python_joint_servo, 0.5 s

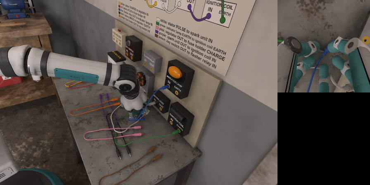R joints 36 26 78 25 63 1, 642 -314 32, 42 15 -89, 65 -74 19, 32, tips 0 -24 147, 23 -7 147, 14 19 147, -14 20 147, -22 -7 147. Torso joints 347. Base. Camera 216 -711 553, 59 55 -59, 71 -70 5
arm.servo_j([0.635, 0.448, 1.361, 0.428, 1.095, 0.020])
arm.gripper.move(0.032)
arm.move_thumb(0.000, -0.024, 0.147)
arm.move_index(0.023, -0.007, 0.147)
arm.move_middle(0.014, 0.019, 0.147)
arm.move_ring(-0.014, 0.020, 0.147)
arm.move_little(-0.022, -0.007, 0.147)
torso.move(0.347)
base.move(0.000, 0.000, 0.000)

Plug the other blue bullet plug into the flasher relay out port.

arm.servo_j([0.617, 0.535, 1.208, 0.350, 1.253, 0.112])
arm.move_middle(0.013, 0.018, 0.147)
arm.move_ring(-0.014, 0.020, 0.146)
